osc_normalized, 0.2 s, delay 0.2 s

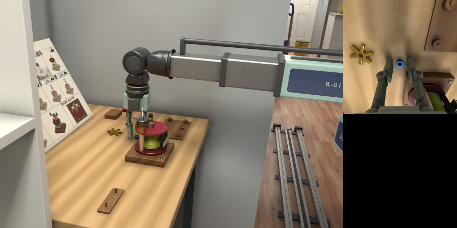R 743 -106 19, 0 0 -100, -100 4 0, 29. Base. Camera 557 847 466, 8 -93 -36, -99 -10 4

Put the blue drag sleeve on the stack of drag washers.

[0.000, 0.000, 0.000, 0.000, 0.000, 0.000, 0.79, 0.000, 0.000, 0.000]
